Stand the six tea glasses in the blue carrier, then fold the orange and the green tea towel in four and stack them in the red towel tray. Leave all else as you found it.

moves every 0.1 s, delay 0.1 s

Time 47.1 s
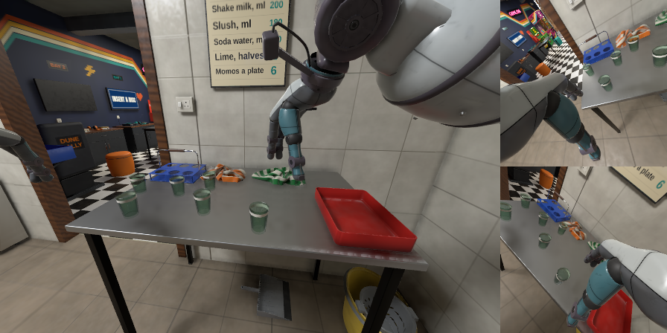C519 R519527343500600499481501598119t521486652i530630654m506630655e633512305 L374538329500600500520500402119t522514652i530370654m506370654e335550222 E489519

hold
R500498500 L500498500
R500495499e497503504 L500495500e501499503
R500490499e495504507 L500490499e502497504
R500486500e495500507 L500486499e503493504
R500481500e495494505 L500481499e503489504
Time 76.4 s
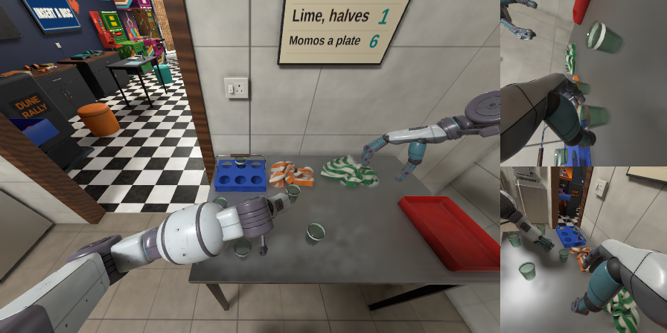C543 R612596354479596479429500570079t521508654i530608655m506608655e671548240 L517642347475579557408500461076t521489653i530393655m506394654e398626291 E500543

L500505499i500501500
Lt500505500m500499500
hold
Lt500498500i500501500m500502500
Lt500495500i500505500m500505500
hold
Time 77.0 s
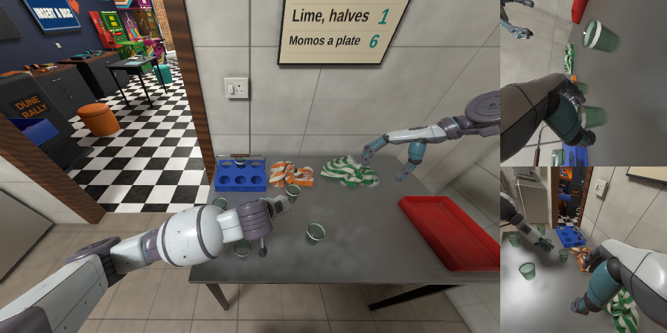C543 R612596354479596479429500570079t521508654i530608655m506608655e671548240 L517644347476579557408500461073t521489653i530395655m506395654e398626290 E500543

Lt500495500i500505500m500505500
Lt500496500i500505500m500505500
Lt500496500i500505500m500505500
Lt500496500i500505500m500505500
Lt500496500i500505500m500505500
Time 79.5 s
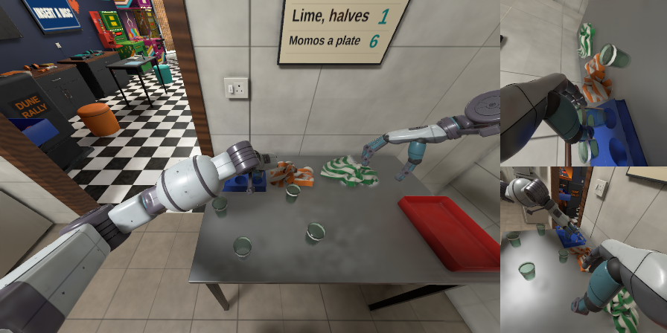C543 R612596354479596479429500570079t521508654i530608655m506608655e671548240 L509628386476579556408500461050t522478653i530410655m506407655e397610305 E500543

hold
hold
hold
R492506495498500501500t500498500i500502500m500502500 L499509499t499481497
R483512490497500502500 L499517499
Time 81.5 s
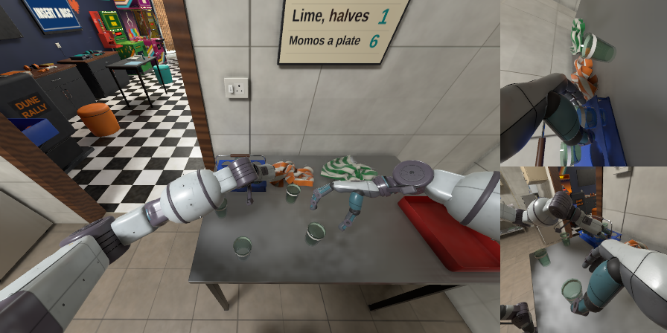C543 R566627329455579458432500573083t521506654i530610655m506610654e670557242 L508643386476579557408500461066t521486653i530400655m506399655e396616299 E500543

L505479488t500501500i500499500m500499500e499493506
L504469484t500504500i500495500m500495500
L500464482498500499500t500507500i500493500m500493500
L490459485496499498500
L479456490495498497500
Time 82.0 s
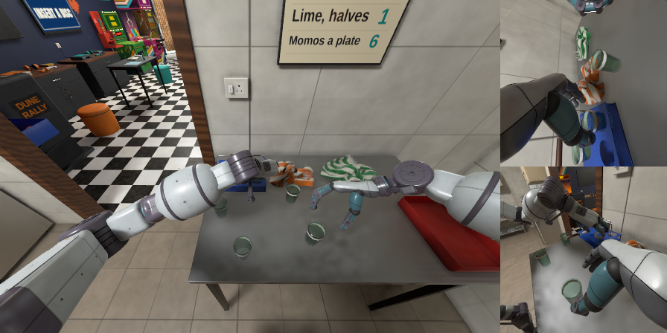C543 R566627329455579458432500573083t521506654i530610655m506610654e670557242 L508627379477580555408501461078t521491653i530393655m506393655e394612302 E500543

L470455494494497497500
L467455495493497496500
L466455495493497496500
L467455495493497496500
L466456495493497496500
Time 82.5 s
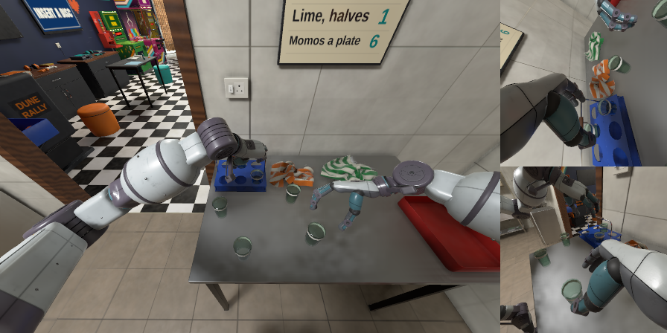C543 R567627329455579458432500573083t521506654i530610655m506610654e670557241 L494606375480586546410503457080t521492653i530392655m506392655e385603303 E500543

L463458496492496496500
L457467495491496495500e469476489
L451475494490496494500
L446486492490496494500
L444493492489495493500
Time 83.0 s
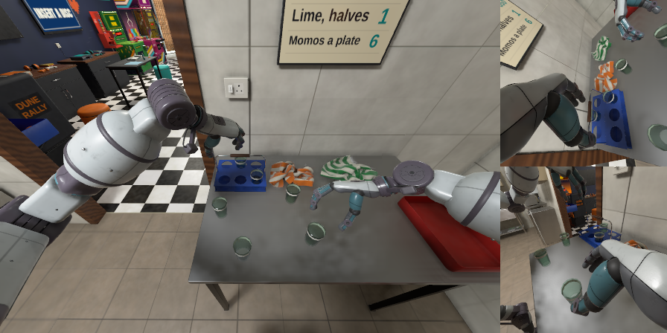C543 R567627329455579459432500573083t521506654i530610655m506610654e670557241 L473589371486594533413504451080t521492653i530392655m506392655e370591298 E500543

L443498492489495493500
L444499493489495493500
L444500492489495494500
L444501492488495494500
L444501492488496493500
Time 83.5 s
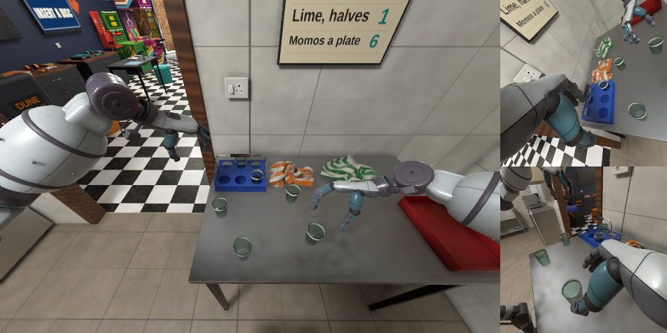C543 R567627329455579459432500573083t521506654i530610655m506610654e670557241 L445588365496599514418505443080t521492653i530392655m506392655e352585279 E500543

L444501492489496493500
L444503492489495493500
L444505492489495494500
L445509492489495494500
R500500500 L446512492489496494500
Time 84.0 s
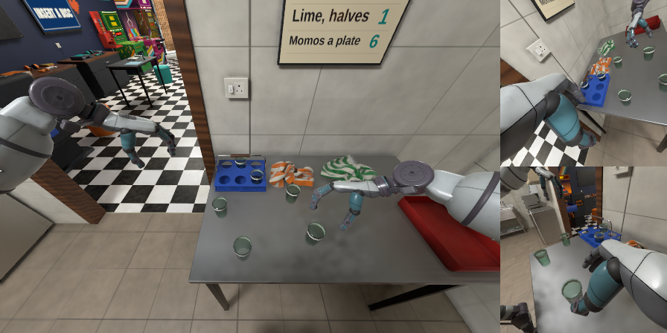C543 R567627329455579459432500573083t521506654i530610655m506610654e670557242 L417590360508600495423503436080t521492653i530392655m506392655e339577259 E500543

L448514492490496494500
L451513492491496494500
L461510493492497496500e492486483
Re500497502 L472507495494498497500
L486504498
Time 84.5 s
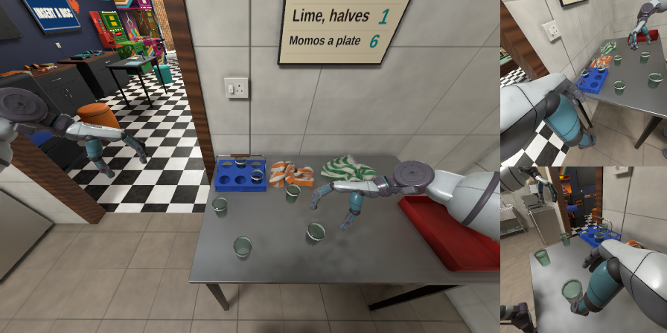C543 R567626329455579459432500573083t521506654i530610655m506610654e670556241 L394595355520596481427501431080t521492653i530392655m506392655e333569246 E500543

hold
L500501500
hold
R499501499
R496507496
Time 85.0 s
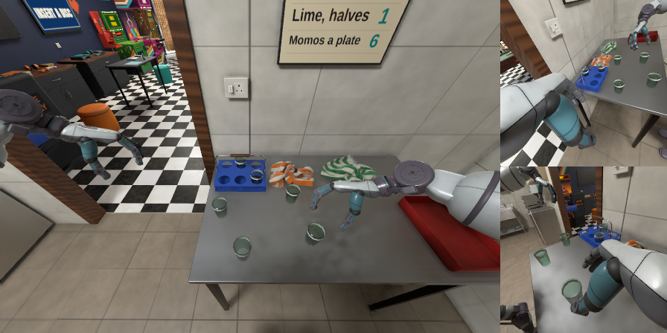C543 R567626329455579458432500573083t521506654i530610655m506610654e670556242 L391596355520596479428500431080t521492653i530392655m506392655e332567245 E500543

R492515493i500499500m500498500
R490520491t500503500i500496500m500495500
R489521491
R489521490i500497500
R489520490t500502500
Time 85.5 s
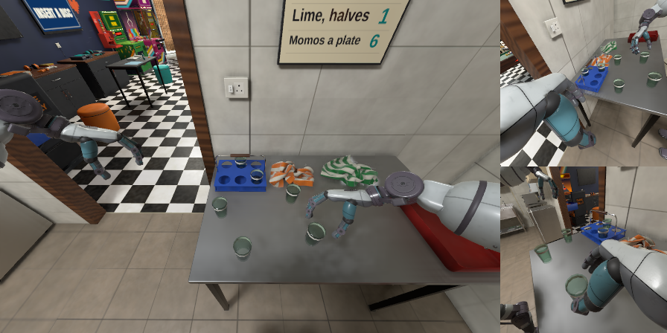C543 R562635325455579458432500573077t521509654i530606655m506606655e670558242 L391596355520596479428500431080t521492653i530392655m506392655e332567245 E500543

R490517490t500501500i500498500m500499500
R492513493t500507500i500494500m500497500
R495507496t500500499i500499500m500501500
Rt500502500i500498500m500499500
Rt500498500i500503500m500501500
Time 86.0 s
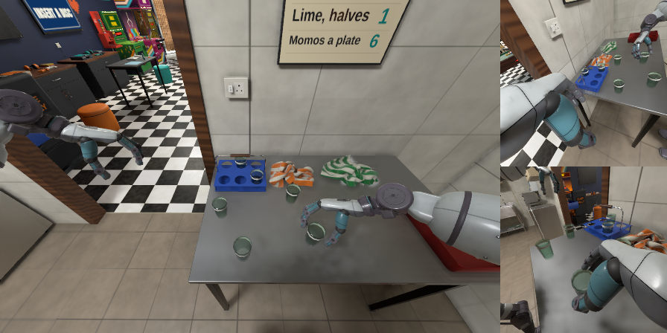C543 R558642321455579458432500573071t521512653i530603655m506604655e669561243 L391596355520596479428500431080t521492653i530392655m506392655e332567245 E500543

Rt500499500
Rt500501500i500498500m500498500
R500501500t500504500i500495500m500495500
hold
Rt500504500i500495500m500495500
Rt500504500i500495500m500495500
Rt500504500i500495500m500495500
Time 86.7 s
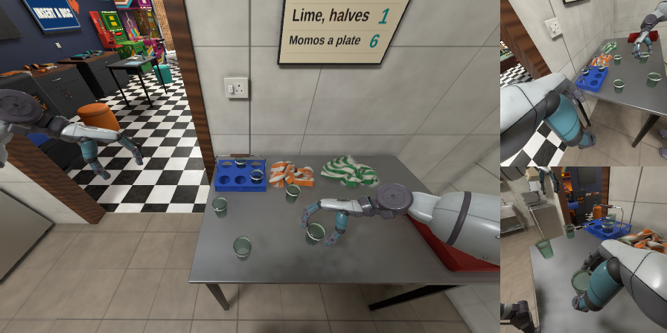C543 R558642321455579458432500573063t521516654i530598655m506599655e669561243 L391596355520596479428500431080t521492653i530392655m506392655e332567245 E500543

Rt500504500i500495500m500495500
Rt500504500i500495500m500495500
Rt500504500i500494500m500495500
Rt500501500i500499500m500499500
Rt500508499i500496499m500499499
Rt501516497i500492498m500497498
R500498500t501520496i500488497m500494498
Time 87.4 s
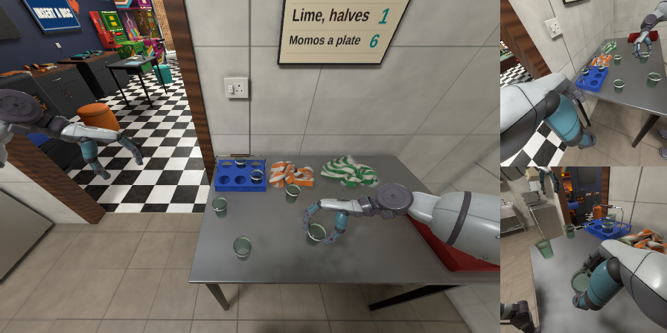C543 R558642321455579458432500573053t522519654i530592655m506593655e669561243 L391596355520596479428500431080t521492653i530392655m506392655e332567245 E500543

R500487500t501518497
R500473500t501519497i500487498m500492499
R500460500
R500451500
R500446500
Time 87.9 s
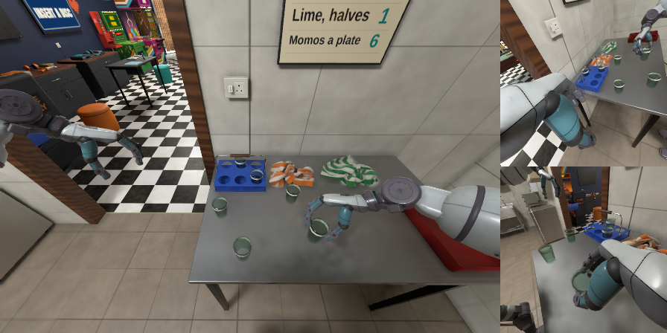C543 R558632321455579459432500573050t522521653i530591654m506592654e670557241 L391596355520596479428500431080t521492653i530392655m506392655e332567244 E500543

R500445500
R500445500
R499445502
R494449510
R489456522e496504523
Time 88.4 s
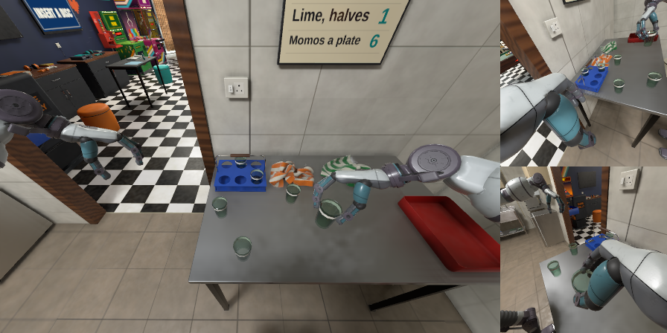C543 R558604321455579459432500573050t522521653i530591654m506592655e671549237 L391596355520596479428500431080t521492653i530392655m506392655e332567245 E500543

R482471536e491512541
R477486545
R474497549
R473499550
R473500550e476517553
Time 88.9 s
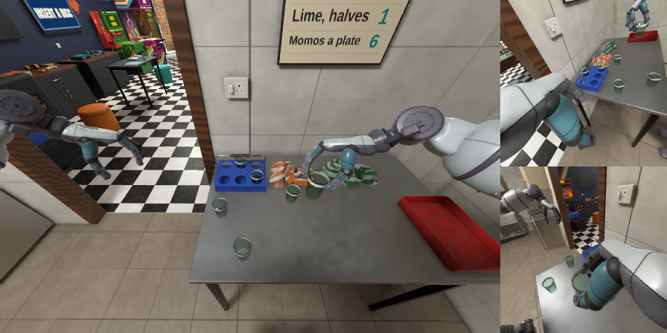C543 R549591339455579458432500573050t522521653i530591654m506592655e666556257 L391596355520596479428500431080t521492653i530392655m506392655e332567245 E500543

R473500549e474513551
R474500549e473511548
R474501550e471510546
R474501550e469508545
R474500550e467506543
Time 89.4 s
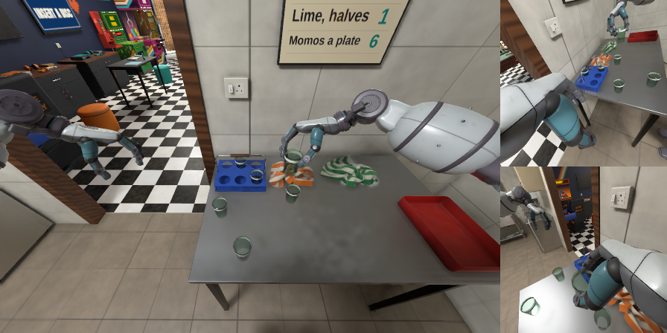C543 R535590365455579457431501573050t522521653i530591654m506592655e652564284 L391596355520596479428500431080t521492653i530392655m506392655e332568245 E500543

R474501550e465505542
R474500550e463503540
R474501550e461502538
R474501550e459500537
R474502550e457499536
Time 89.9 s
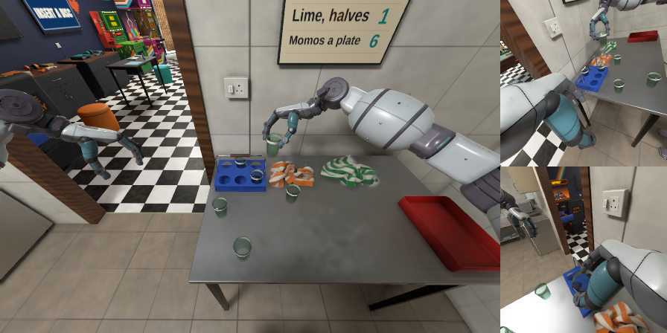C543 R521590391455578457431501573050t522521653i530591654m506592655e633566306 L391596355520596479428500431080t521492653i530392655m506392655e332567245 E500543

R474503549e456498533
R478510543
R482519534
R490529520
R497533508
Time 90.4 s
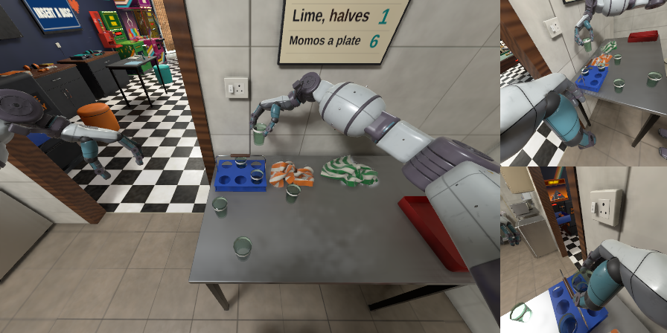C543 R508596414455578457431501573050t522521653i530591654m506592655e609568323 L391596355520596479428500431080t521492653i530392655m506392655e333568245 E500543

R502534502
R502534500e499514496
R501533500e499512497
R500533500
R499534500
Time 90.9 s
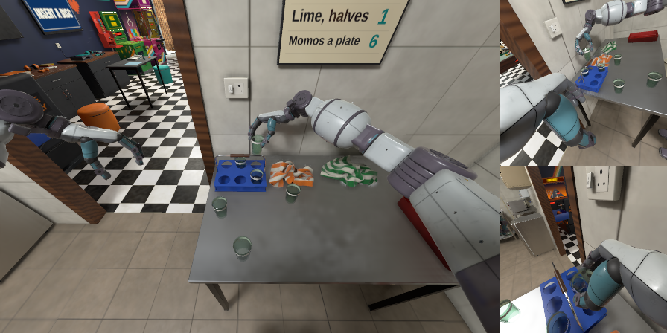C543 R508611416455579458432500573050t522521653i530591654m506592655e607574322 L391596355520596479428500431080t521492653i530392655m506392655e332567245 E500543

R500532500
R500528500 L500499500
R500524500
R500514500
hold
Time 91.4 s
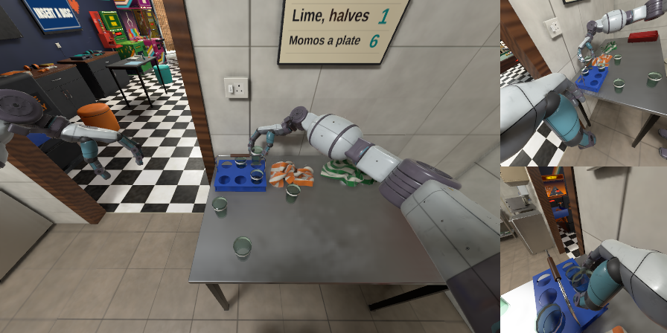C543 R507627415455579458432500573050t522521653i530591654m506592655e604582321 L391596355520596479428500431080t521492653i530392655m506392655e332567245 E500543

hold
hold
R500508500 L512504495498499499500t500501500i500498500m500499500
R500516500e497504500 L525508490497499498500t500502500m500498500
R500522500e495507500 L537513484497500497500
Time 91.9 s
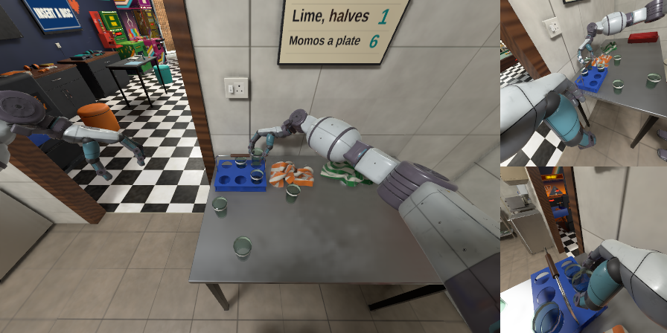C543 R508630416455579458432500573050t522521653i530591654m506592655e604583321 L394597354521595478428500430081t521493653i530391655m505392655e333568245 E500543

R500520501e495507499 L544514481497500496500
R500521500 L549516479497499496500
R499519499t500515498i499491498m501494498 L550516479496499496500
R500511500t500505500i500497500m500498500 L550517479496499495500
Rt500499500i500501500m500501500 L550517479496499495500
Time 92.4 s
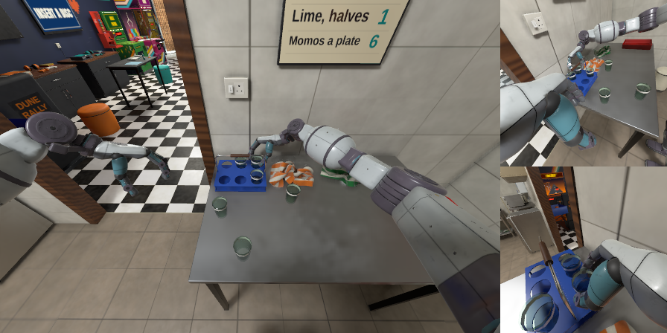C543 R507641416455579458432500573050t521521653i530591654m506592654e601587320 L418605344527592472429499430083t521494653i530391655m505390655e333571243 E500543

L550517479496499495500
Ri500501500m500501500 L550516479496499495500
Rt500499500i500501500m500501500 L550516480497499495500
Rt500497500i500503500m500503500 L550517479497499496500
Rt500494500i500509500m500508500 L550517479496499496500
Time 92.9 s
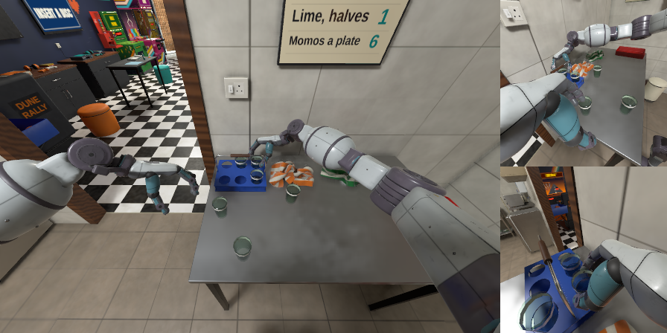C543 R508641416455579458432500573055t522518653i530593655m506594655e601588320 L444614333534588466430500428083t521494653i530391655m505390655e336580245 E500543

R500500500i500508500 L550516479496499496500
Rt500498500i500505500m500504500 L550516480497499495500
R501498501 L550516479497499495500
R505489505t500501500 L548516479496499496500e518529511
R510478509t500499500i499501500m500501500 L545515481497500496500e519527511
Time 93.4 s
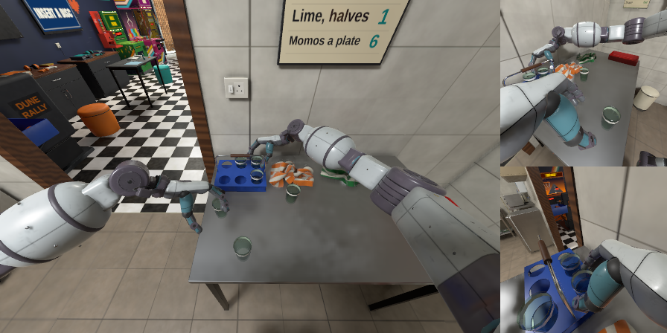C543 R508641416455579458432500573067t522514653i530601655m506601655e601588320 L471622322541582461431500427083t521494653i530391655m505390655e344596251 E500543

R516470512t500496500i499505500m500505500 L537512485498500496500
R520465512501500499500t500494500i500507500m500507500 L527508489498499497500
R526461508503500497500e516476501 L514504493
R531458502504499496500e524473497
R535457498504499495500
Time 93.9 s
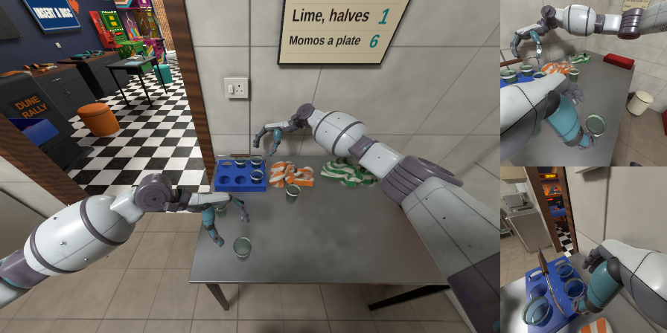C543 R518623421457581460432500573078t521509653i530608655m506608655e605580321 L485627315545579458432500427083t521494653i530391655m505390655e352606254 E500543

R535458497504500495500t500499500
R535458497505500495500
R536457497505499495500
R537458495505499494500e525473490
R538460493505499494500e526473487
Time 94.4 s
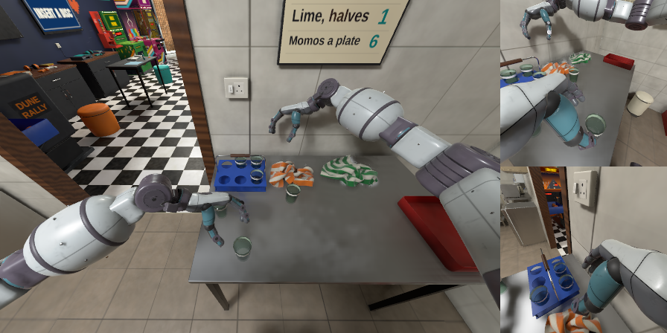C543 R537602420465588468431499573080t521508653i530608655m506608655e619567317 L485627315545579458432500427083t521494653i530391655m505390655e351606254 E500543

R541467487506500493500e530478481
R543476481507500492500e535484474
R545486474508499491500e539488467
R545494469509499491500e540492462
R544496467509499491500e539492458
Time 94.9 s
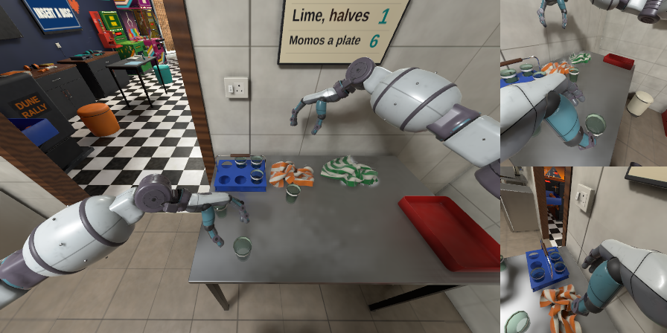C543 R560589411479596480431500572080t521508653i530608655m506608655e636557305 L485626315545579458432500427083t521494653i530391655m505390655e351606254 E500543

R544499466508499491500e536493457
R544500467508499491500e533493457
R544500467508499491500e531492455
R544500466508499491500
R542501465508499491500
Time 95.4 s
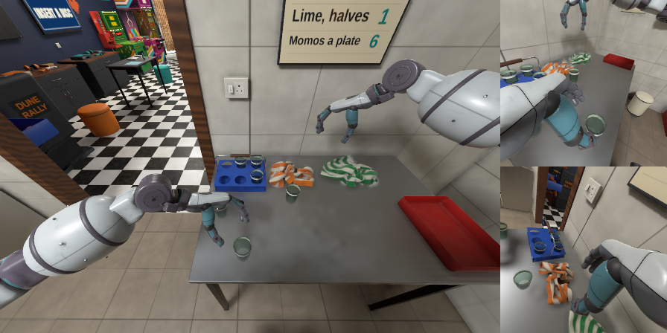C543 R583589394495600496430499571080t521508653i530608655m506608655e655553282 L485627316545579458432500427083t521494653i530391655m505390655e351606254 E500543

R538503461508499491500
R534506457508499491500
R528509453507499492500 L500500500
R523511450507499492500
R520512450507499493500
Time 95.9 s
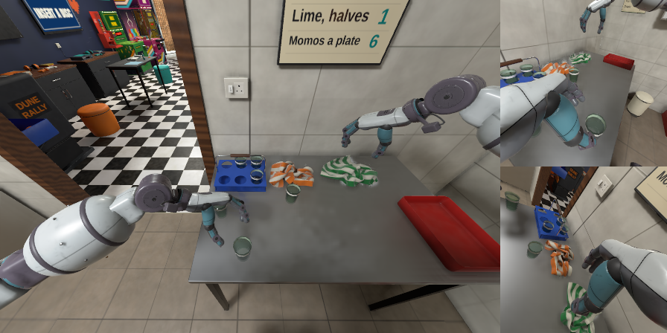C543 R602592373511599511429499570080t521508653i530608655m506608655e668549254 L485627316545579458432500427083t521494653i530391655m505390655e351606254 E500543

R519511453506500493500
R516509463505500494500
R511507474503499496500
R506504487
R502502496
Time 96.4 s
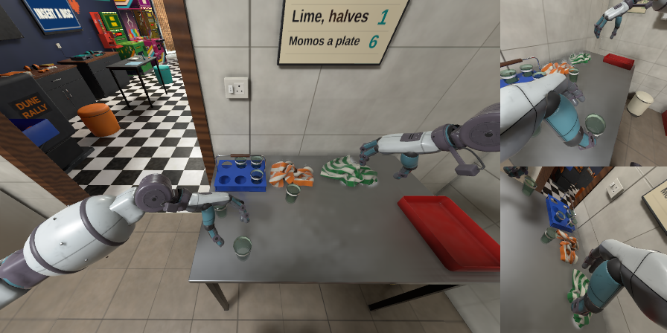C543 R611596355521595522428500570080t521508653i530608655m506608655e673541227 L485627316545579458432500427083t521494653i530391655m505390655e351606254 E500543

hold
hold
L503508496
L506516492t500498500i500501500m500502500
L509521489t500495500i500504500m500504500
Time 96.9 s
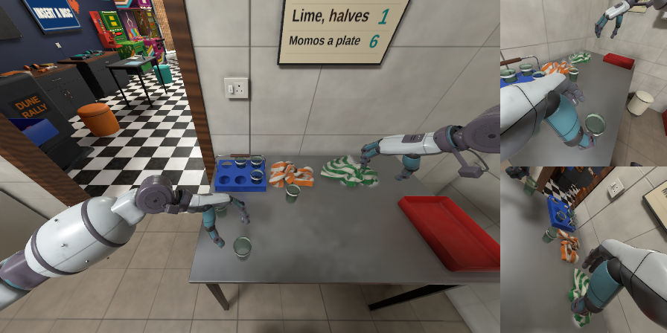C543 R611596354521596521428500570080t521508653i530608655m506608655e673541226 L486629315545579458432500427083t521494653i530391655m505390655e352607254 E500543

L510521489
L510521489t500498500i499501500m500501500
L510520490t500492500i499504500m500503499
L510517492t500499500i500501500m500501500
L508514493t500494500i500504500m500503500
